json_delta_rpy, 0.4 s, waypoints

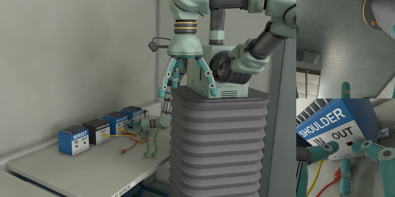R 331 -592 49, 93 -33 -16, -28 -36 -89, 24, tips 0 -21 147, 17 10 146, -17 10 146. L 299 412 484, 0 0 -100, 0 -100 0, 142, tips 0 82 147, 71 -41 147, -71 -41 147. Base. Camera 537 1131 627, -19 -96 -22, -98 19 1

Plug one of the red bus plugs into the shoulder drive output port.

{"right": {"position": {"x": -17.9, "y": 5.4, "z": 15.4}, "rotation": {"roll": -13.1, "pitch": 15.0, "yaw": 0.5}, "grip": 0.22, "thumb": {"thumb_x": 0.0, "thumb_y": -3.2, "thumb_z": 0.0}, "index": {"index_x": 3.9, "index_y": 2.2, "index_z": 0.2}, "middle": {"middle_x": -3.9, "middle_y": 2.6, "middle_z": 0.2}}, "left": {"position": {"x": -0.1, "y": -0.1, "z": 0.0}, "rotation": {"roll": 0.0, "pitch": -0.1, "yaw": 0.0}}, "base": {"forward": 0.1, "left": -0.1, "turn_left": 0.0}}
